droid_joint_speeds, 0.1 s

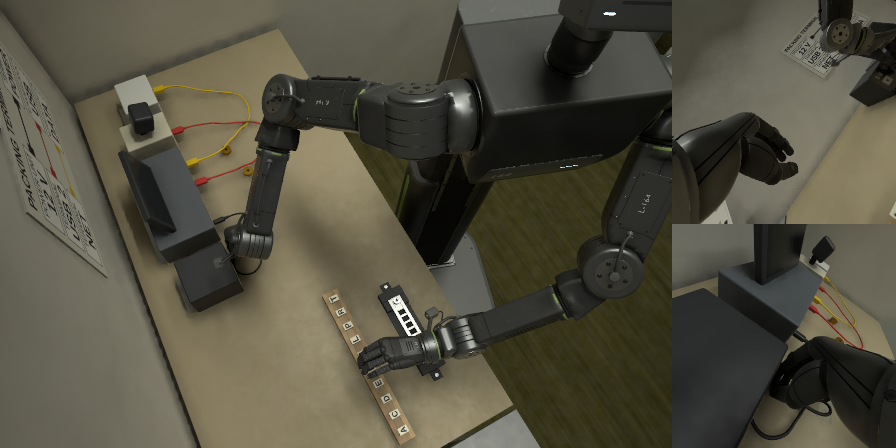R joints -55 32 27 93 23 -74 153, 14 -568 46, 17 -13 -98, -95 -30 -12, 6, tips 14 29 104, 19 47 106, 6 48 104, -9 36 47, -18 35 42. L joints 46 -13 -114 52 -127 -28 173, 333 -312 145, 17 -73 -66, 12 68 -73, 9, tips 13 -28 105, 18 -50 106, 3 -50 106, -10 -51 102, -23 -52 92. Torso joints 867. Base. Camera 501 -409 1198, -41 7 -91, 16 99 1

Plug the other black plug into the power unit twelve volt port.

[0.00, 0.00, 0.00, 0.01, 0.00, 0.00, 0.00, 1.00, -0.011, -0.053, 0.033, 0.006, 0.041, 0.028, -0.001, 0.020, 0.017, 0.000, 0.000, 0.000, 0.000, 0.000, 0.000, 0.00, 0.01, 0.00, 0.01, 0.00, 0.00, 0.00, 0.89, 0.000, 0.000, 0.000, 0.000, 0.000, 0.000, 0.000, 0.000, 0.000, 0.000, 0.000, 0.000, 0.000, 0.000, 0.000, 0.000, 0.000, 0.000, 0.00]
